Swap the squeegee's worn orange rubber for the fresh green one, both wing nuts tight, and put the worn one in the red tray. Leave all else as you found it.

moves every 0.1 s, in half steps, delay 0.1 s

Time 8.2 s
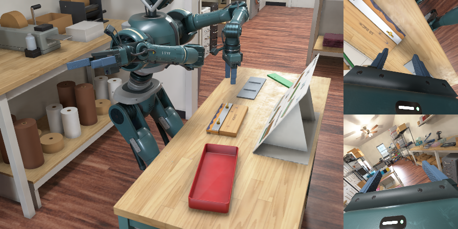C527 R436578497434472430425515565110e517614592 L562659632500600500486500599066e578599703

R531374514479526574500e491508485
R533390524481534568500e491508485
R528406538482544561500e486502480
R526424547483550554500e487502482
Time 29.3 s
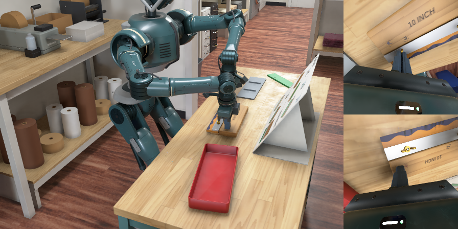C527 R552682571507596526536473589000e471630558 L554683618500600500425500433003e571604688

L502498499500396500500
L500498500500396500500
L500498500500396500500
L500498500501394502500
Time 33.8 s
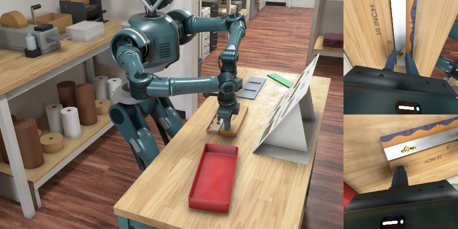C527 R552682571507596526536473589000e471630558 L557682620500600500421500562012e573609689

hold
hold
hold
L499502498500492500500
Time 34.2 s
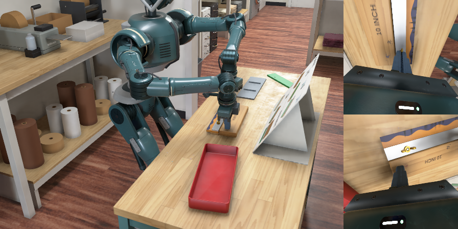C527 R552682571507596526536473589000e471630558 L556682620500600500421500562003e573609689

L499500498500456500500
L501500497500418500500
L501500497500400500500e494484496
L501500497500396500500
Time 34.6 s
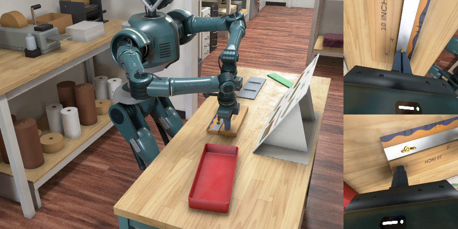C527 R552682571507596526536473589000e471630558 L555682620500600500403500525003e572607689

L501500497500396500500
L501500497500396500500
L501500497500394500500
L501500497500394500500
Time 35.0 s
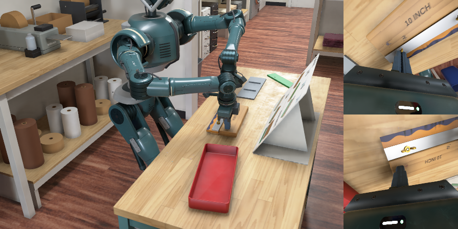C527 R552682571508596526536473589000e471630558 L554682618500600500419499441003e571605688

L502500499500396500500e490480493
L502500499500396500500
L502500499500396500500
L503500501500396500500
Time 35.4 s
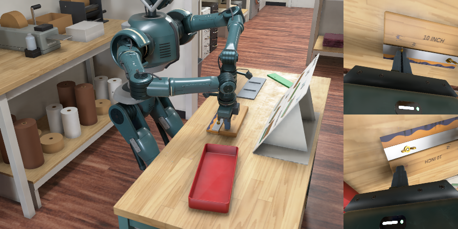C527 R552682571508596526536473589000e471630558 L554682617500600499475499403003e569601687

L503498501500394500500
L503498501501394502500
L503498503501396502500
L503498503501404502500e484474494
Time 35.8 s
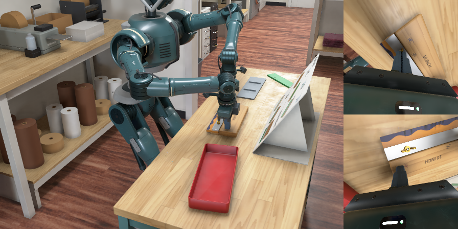C527 R552682571508596526536473589000e471630558 L555682615500600499551499414003e567597686

L503498503501438502500
hold
hold
hold
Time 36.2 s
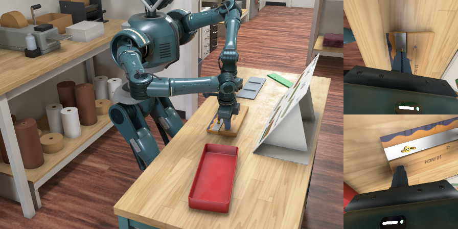C527 R552682571508596526536473589000e471630558 L556682615500600499579500438003e565594686

L501498502500500500540
hold
hold
hold
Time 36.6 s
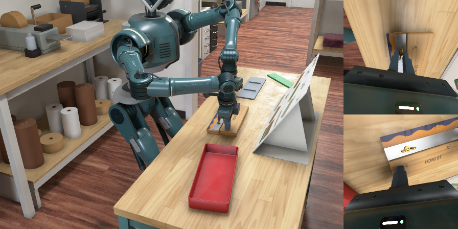C527 R552682571508596526536473589000e471630558 L556682615500600499579499439026e566594686

hold
hold
hold
hold
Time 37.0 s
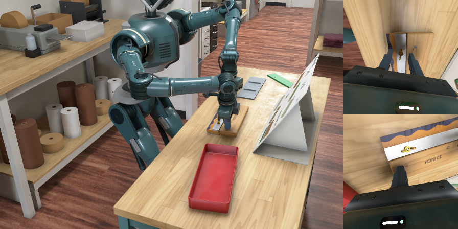C527 R552682571508596526536473589000e471630558 L556682615500600499579499438043e566594686

L500502500500524500500
L500502500500566500500
L500500500500594500500
L502500499502602499500
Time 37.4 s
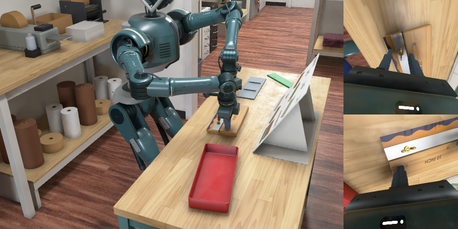C527 R552682571508596526536473589000e471630558 L555682616500600499547499412043e567597687

L501500497500604500500
L499502498500604500500
L500502500500604500500
L499502498500604500500
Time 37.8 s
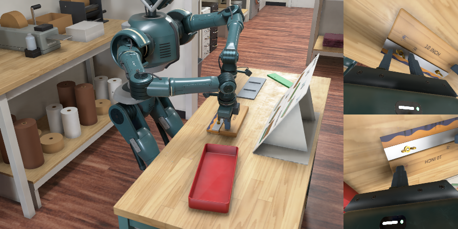C527 R552682571508596526536473589000e471630558 L554682617500600500462500408043e570601688

L499502498500604500500
L500500500500604500500
L500500500500604500500
L502500499500604500500
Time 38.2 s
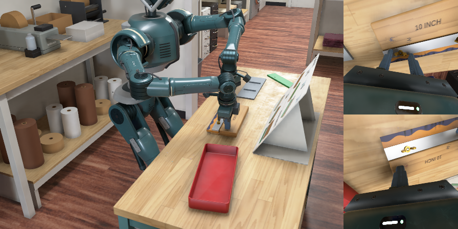C527 R552682571508596526536473589000e471630558 L554682619499600500412500453043e572605688

L502502499500604500500
L502502499500604500500
L502500499500604500500
L500500500500604500500e503506501
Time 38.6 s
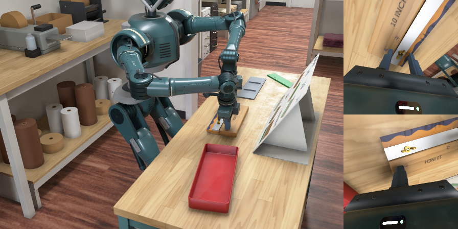C527 R552682571508596526536473589000e471630558 L556682620500600500404500529043e573608689

L499502498500582500500
L499502498500540500500
hold
hold
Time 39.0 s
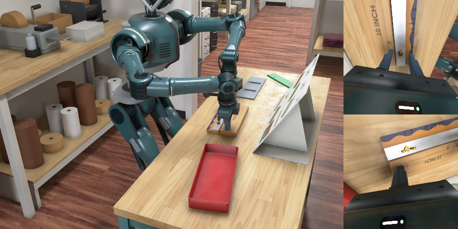C527 R552682571508596526536473589000e471630558 L556682620500600500422500562043e573609689

L500500500500500500460
L502500499500500500460
L502500499500500500464
hold
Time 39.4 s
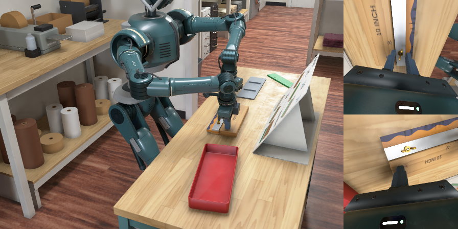C527 R552682571508596526536473589000e471630558 L557682620500600500422500562014e573609689

hold
hold
L499500498500492500500
L499500498500456500500
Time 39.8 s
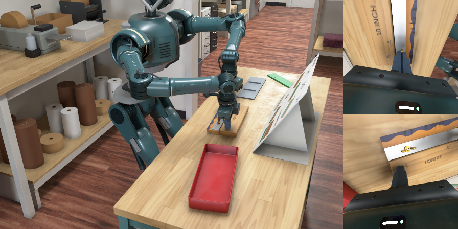C527 R552682571508596526536473589000e471630558 L557682620500600500420500560003e573609689

L499500498500418500500
L499500498500400500500
L499500498500396500500
L499500498500394500500
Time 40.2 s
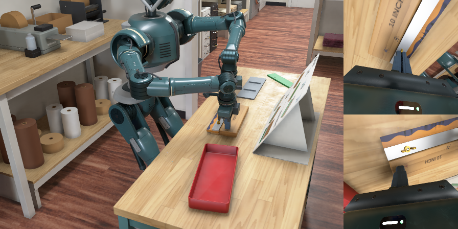C527 R552682571508596526536473589000e471630558 L555682619500600500401500486003e572607689

L497500499500396500500e492480497
L498500501500396500500
L498500501500396500500
L500500500500396500500
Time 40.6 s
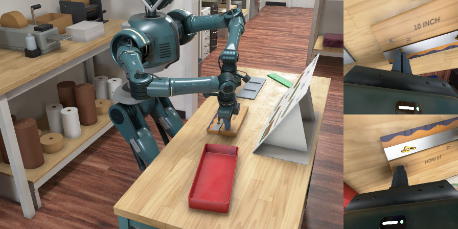C527 R552682571508596526536473589000e471630558 L554682618500600500440500420003e571603688

L500500500500396500500
L500500500500396500500
L500498500500396500500
L500498500500394500500
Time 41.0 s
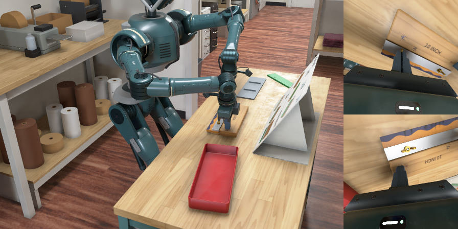C527 R552682571508596526536473589000e471630558 L555682616500600500504500400003e569600687

L500498500500396500500e486474493
L500498500500396500500
L500498500500402500500
L500498500500438500500
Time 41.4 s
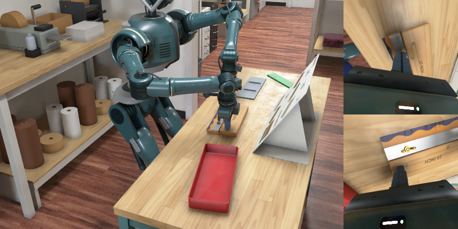C527 R552682571508596526536473589000e471630558 L556682615500600499572499431003e566595686

hold
hold
hold
L500498500500500500540
hold
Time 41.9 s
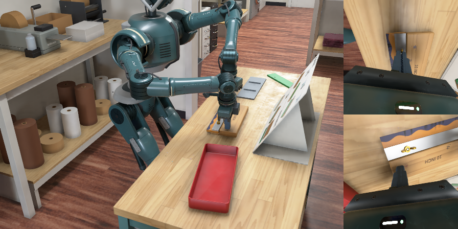C527 R552682571507596526536473589000e471630558 L556682615500600499579499438003e566595686

hold
L502500499
hold
hold
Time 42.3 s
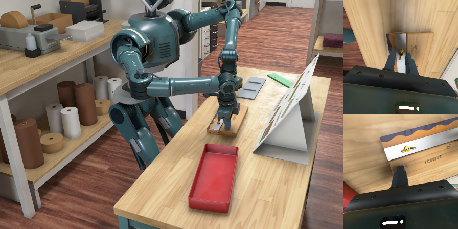C527 R552682571508596526536473589000e471630558 L556681615501600499579499438035e566594686

hold
hold
L500502500500524500500
L500502500500566500500
